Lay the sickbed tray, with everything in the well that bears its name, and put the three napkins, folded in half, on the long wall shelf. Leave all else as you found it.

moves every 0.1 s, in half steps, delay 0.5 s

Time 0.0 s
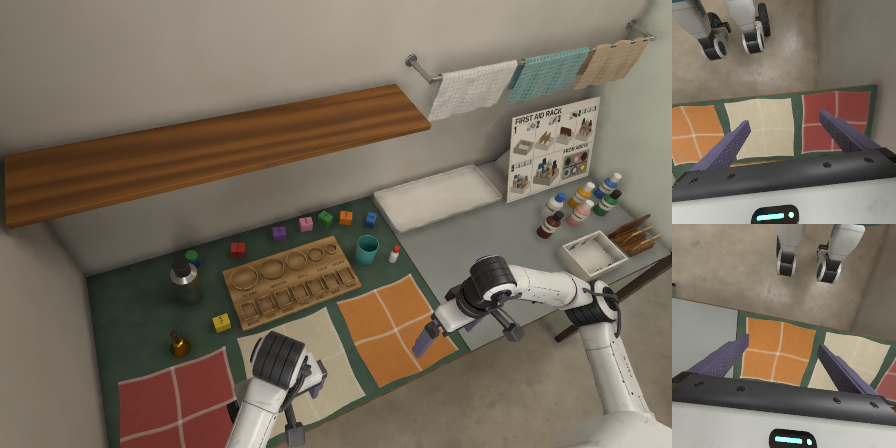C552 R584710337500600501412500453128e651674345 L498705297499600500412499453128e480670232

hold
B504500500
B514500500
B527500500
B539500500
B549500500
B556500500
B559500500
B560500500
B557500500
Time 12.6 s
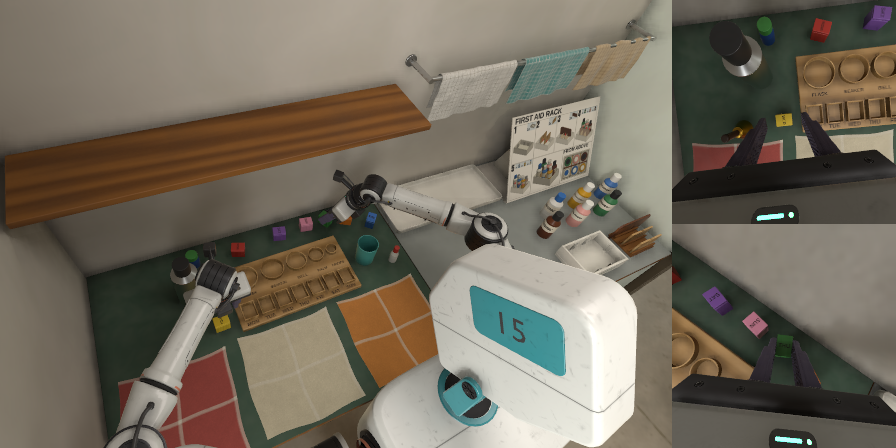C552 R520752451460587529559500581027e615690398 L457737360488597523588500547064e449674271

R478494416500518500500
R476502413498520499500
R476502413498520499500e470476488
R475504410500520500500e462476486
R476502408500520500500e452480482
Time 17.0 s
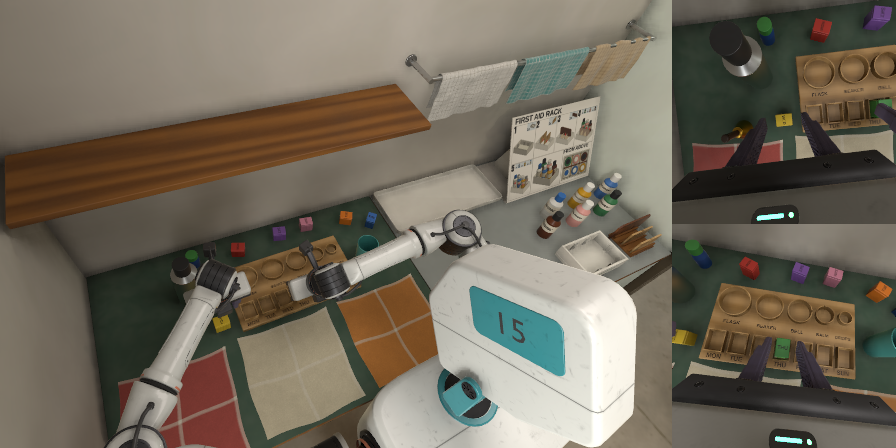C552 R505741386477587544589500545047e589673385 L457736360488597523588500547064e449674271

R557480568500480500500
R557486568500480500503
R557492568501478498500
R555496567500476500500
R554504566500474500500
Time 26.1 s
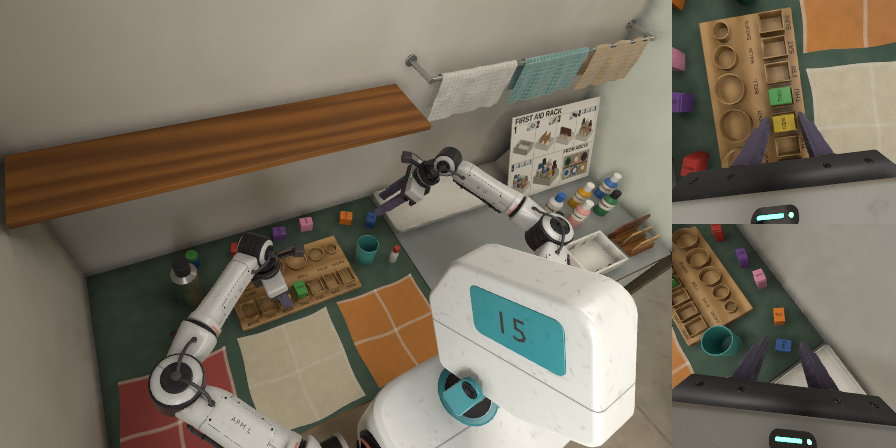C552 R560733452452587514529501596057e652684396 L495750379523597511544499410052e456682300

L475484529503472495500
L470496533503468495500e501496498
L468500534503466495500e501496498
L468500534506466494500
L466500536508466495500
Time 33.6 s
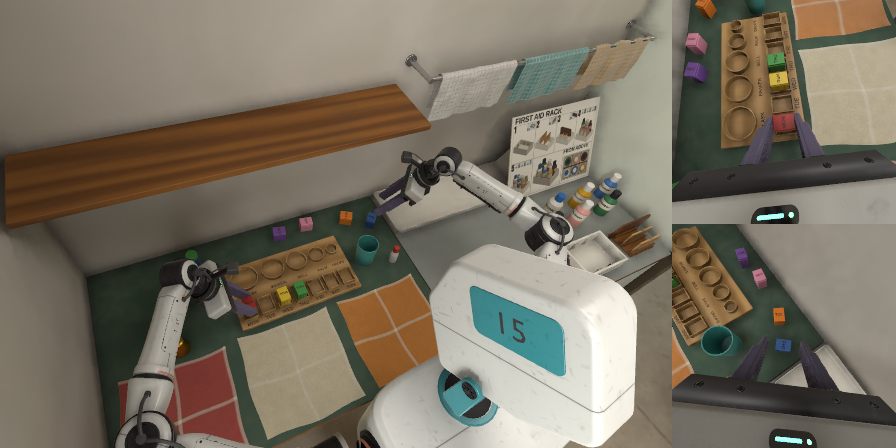C552 R560733452452587514529501596057e652684396 L474745369545587521544500410037e449689279

hold
hold
L500500500500500500515
hold
hold
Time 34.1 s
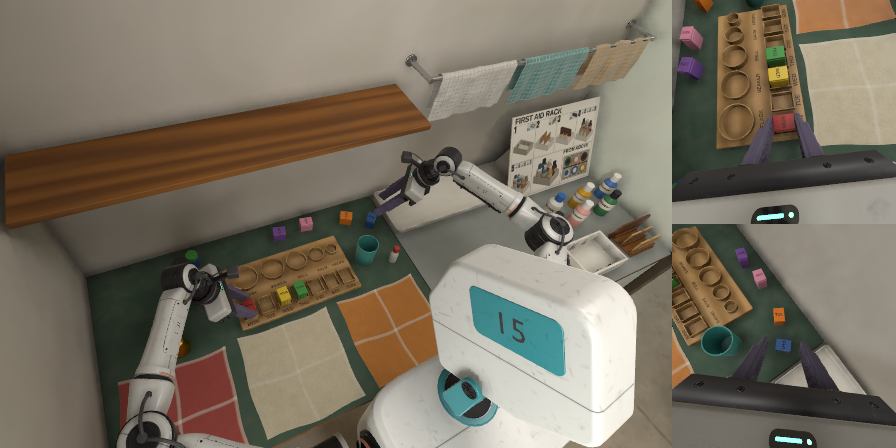C552 R560733452452587514529501596057e652684396 L474749369545587521544500410037e449690279

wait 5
L500486500
L499470502500500500504
L500454507500496500500
L503450514500492500500
L507464530500482500500e504478509
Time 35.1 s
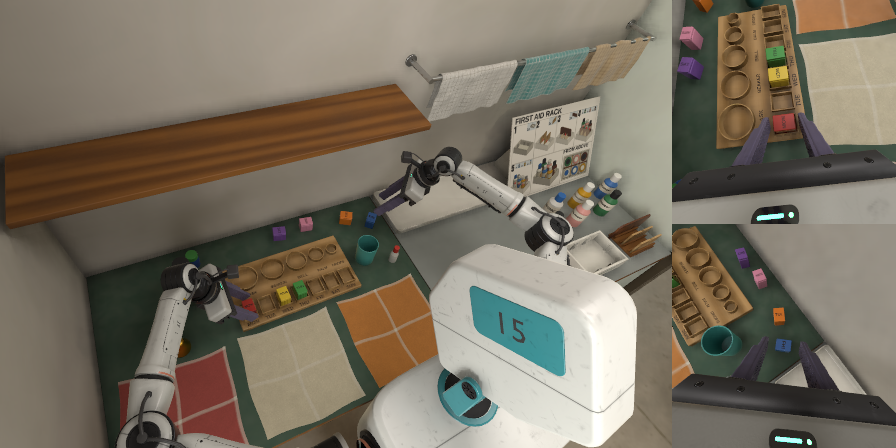C552 R560733452452587514529501596057e652684396 L474749369545587521544500410052e449690279

L511484547500472500500
L513496555500468500500
L512498557500466500500
L512500557500466500500
L512502557500466500500
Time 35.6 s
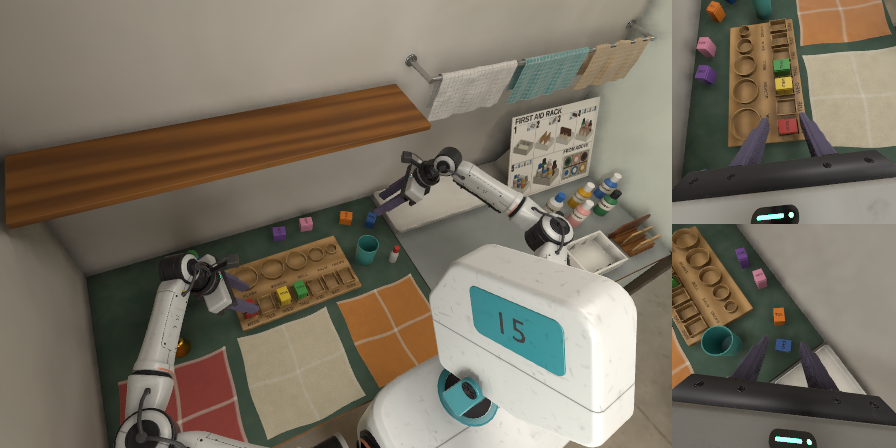C552 R560733451452587514529501596057e652684396 L474739371544587524548500412056e449687280

L513502555502466501500
L512500554502466501500
L512500554503466499500
L513500555503466499500
L512500554500466500500
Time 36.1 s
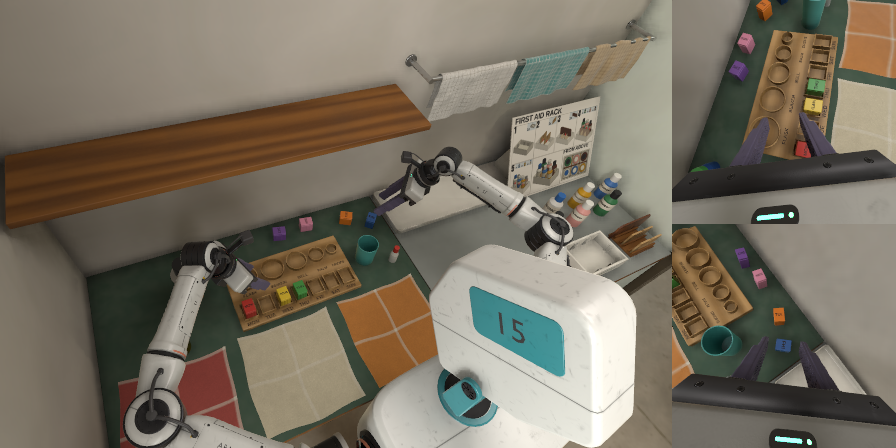C552 R560733452452587514529501596057e652684396 L477738387534587535573499432056e451684286

L512498554500466500500
L512500554502466501500
L510498553502466501500e531476545
L511500551500466500500e536476548
L511500551500466500504e538488549
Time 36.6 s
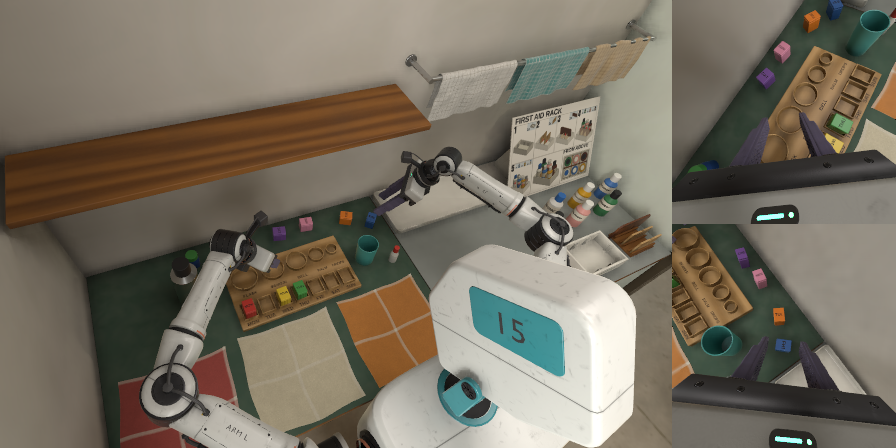C552 R560733451453587514529501596057e652684396 L481739402521587545591499459056e454682296

L511502551500466500500e543492552
L511504551500466500500
L511506551502468501497
L509512547501470503500
L506526536502478501500
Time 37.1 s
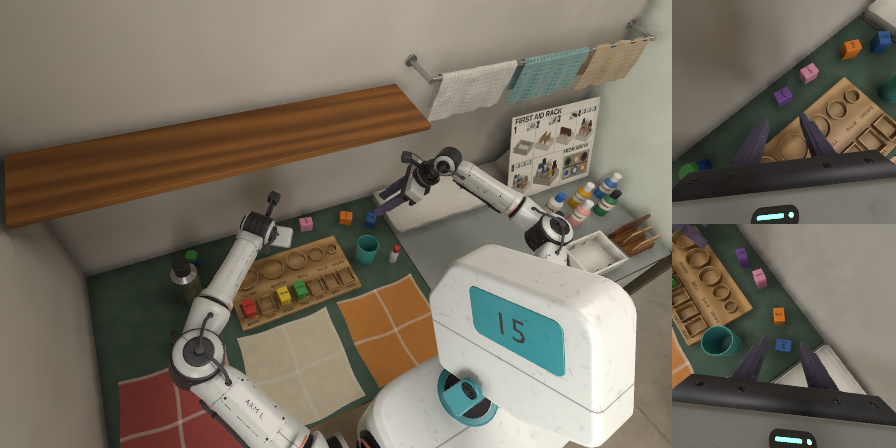C552 R560733452453587514529501596057e652684396 L484738417505587549600499491056e463677309

L503542523502488501500
L498546511
L500540507
L499532506
L498526503
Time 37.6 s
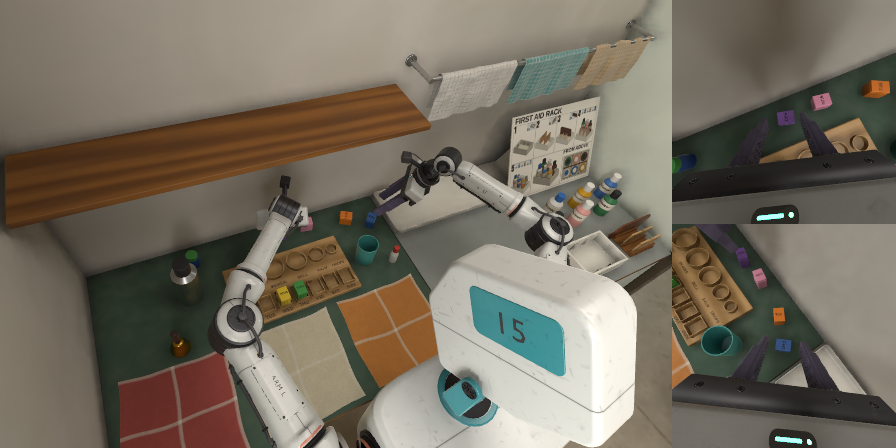C552 R560733452453587514529501596057e652684396 L487741431490587548598499521057e477676323

L499516502
hold
hold
L500498500500500500475
hold
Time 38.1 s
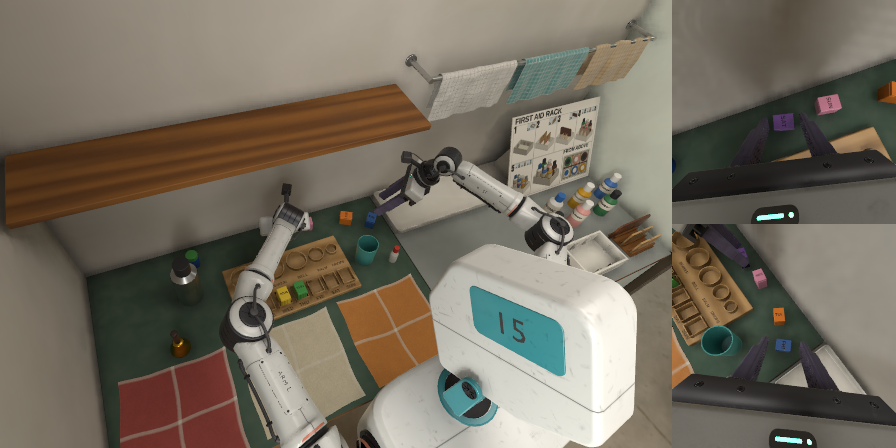C552 R560733452452587514529501596057e652684396 L486752434488587548597500524057e480682328

L500500500
hold
hold
hold
L500502500500500500494
hold
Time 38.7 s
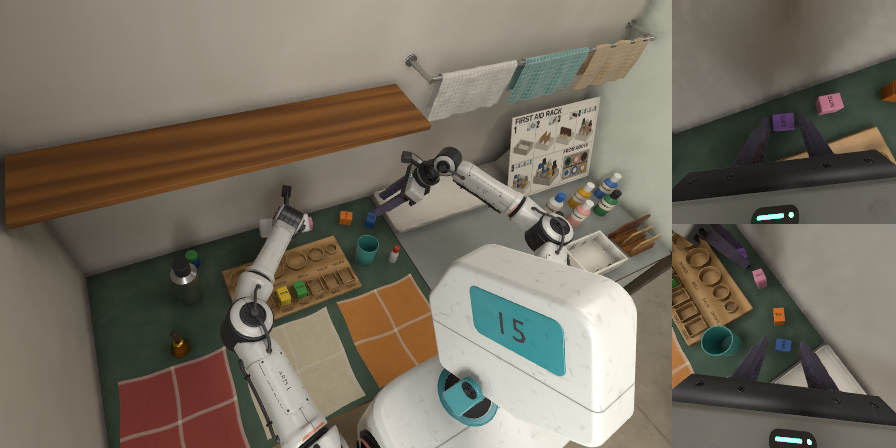C552 R560733452452587514529501596057e652684396 L486753434488587548597500524041e481683328

hold
L501488498
L499472497
L500452496
L505442491498502499500
L516442486498512499500
L524454480500522500500
L529476476500528500500
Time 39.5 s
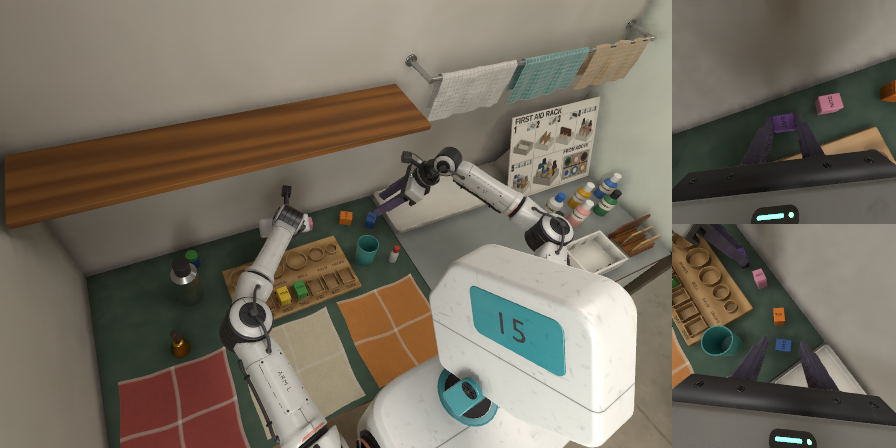C552 R560733452452587514529501596057e652684396 L486752434488587549597500524037e480682328

L533492473500532500500
L536502472500534500500
L536502472498534499500
L534502471498534499500
L534500471499534497500
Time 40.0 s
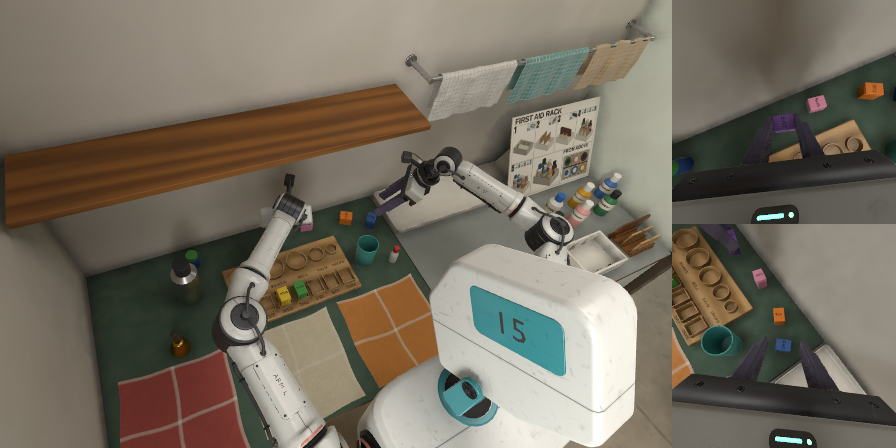C552 R560733452452587514529501596057e652684396 L490738430493587549599500515037e477676324

L534500471501532498500
L535502470500532500500
L535502470498534499500
L535502470498534499500
L535502470500534500500
